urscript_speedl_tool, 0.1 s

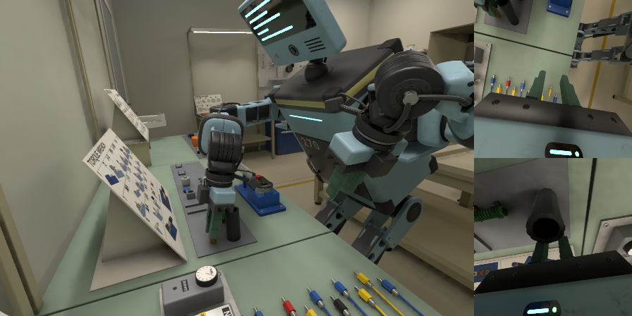R -81 333 513, -21 97 -8, 38 0 -92, 19. L 186 195 419, -16 89 44, 94 0 34, 30. Base. Camera 368, -2 28 96, 100 6 0

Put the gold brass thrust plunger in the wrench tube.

speedl(in_tool([0.000, 0.000, 0.000, -0.01, 0.00, -0.03]), a=5) # right
rq_move(227) # right
speedl(in_tool([0.000, 0.000, 0.000, 0.00, 0.00, 0.00]), a=5) # left
rq_move(185) # left
set_base([0.000, 0.000, 0.00])
